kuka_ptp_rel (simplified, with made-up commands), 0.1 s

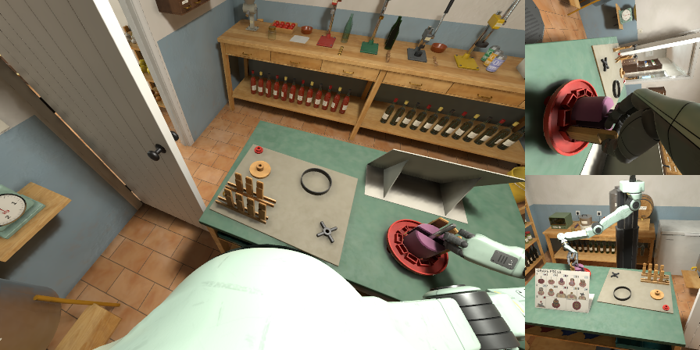R joints 83 57 33 53 -107 -158, 342 -627 155, 64 -22 -74, 36 93 3, 19, tips 20 36 149, 31 74 150, 8 73 150, -13 50 71. Torso joints 719. Base. Camera 104 2 820, 59 2 -80, 3 -100 0

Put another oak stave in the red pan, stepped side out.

PTP_REL {A1 0.00, A2 -0.07, A3 0.43, A4 0.09, A5 -0.22, A6 0.30}
GRIP(19.2)
SET_thumb({thumb_x 0.1, thumb_y 1.4, thumb_z 0.0})
SET_ring({ring_x 0.0, ring_y -0.4, ring_z 2.4})
